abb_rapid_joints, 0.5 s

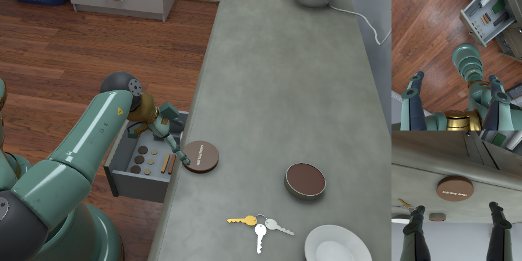R joints 37 92 -28 131 61 -76 -22, 373 -343 483, 52 -24 -82, 42 91 0, 83, tips 0 -50 96, 0 49 97. L joints 135 57 -84 119 -51 111 -19, 277 172 651, 0 0 -100, 0 -100 0, 83, tips 0 50 96, 0 -49 97. Torso joints 304. Camera 153 -690 978, 39 54 -75, 82 -57 2
T_ROB_R: MoveAbsJ [36.9,92.4,-28.1,130.6,60.8,-76.0,-21.6], vmax, fine, tool0;
T_ROB_R: g_MoveTo 83.2;
T_ROB_R: Set_thumb [0.0,-49.5,96.4];
T_ROB_R: Set_index [0.0,49.0,96.9];
T_ROB_L: MoveAbsJ [135.3,57.1,-84.4,119.4,-51.0,110.9,-19.2], vmax, fine, tool0;
T_ROB_L: g_MoveTo 83.2;
T_ROB_L: Set_thumb [0.0,49.7,96.4];
T_ROB_L: Set_index [0.0,-49.3,96.7];
Set_torso [304.0];

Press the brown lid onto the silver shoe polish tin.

T_ROB_R: MoveAbsJ [33.9,85.7,-30.7,123.0,53.6,-72.8,-24.9], vmax, fine, tool0;
